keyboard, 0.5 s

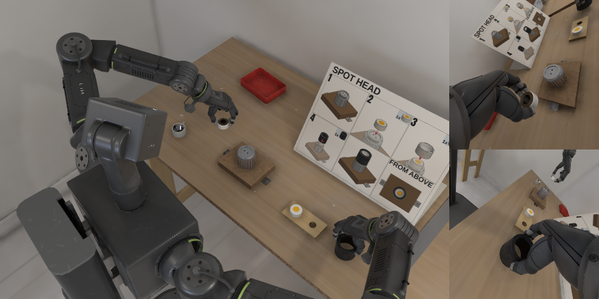R 268 1103 611, 0 100 0, -62 0 79, 48, tips 12 8 104, 19 70 105, 5 69 105, -8 36 47, -18 35 43. L -51 1025 986, 1 100 -1, -100 0 -10, 27, tips 12 -19 104, 20 -60 106, 5 -58 105, -9 -36 47, -18 -35 42. Base. Camera 1156, -3 76 65, 100 5 0

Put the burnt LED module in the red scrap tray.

R> x15 L> a55 f23 w63 q5 x15
